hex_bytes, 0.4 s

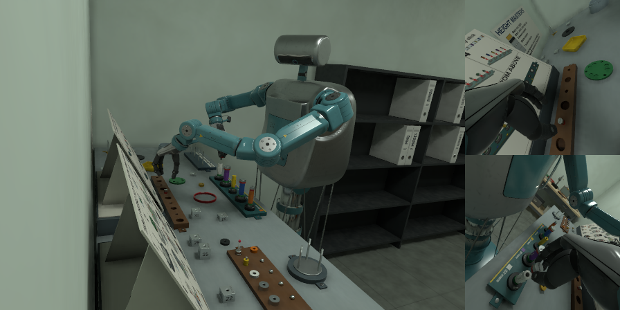R -15 377 1390, 0 100 0, 39 0 -92, 13, tips 15 33 124, 25 62 125, 6 60 125. L -215 412 1150, 1 100 0, 92 -1 -38, 44, tips 15 -17 125, 24 -76 126, 6 -76 125. Base. Camera 514, 3 26 96, 100 -10 0

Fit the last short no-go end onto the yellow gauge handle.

800800800800800800FFD8008008008008008008008008007F67EB8C08087FE7E88A1800800800800800800800800800800800800
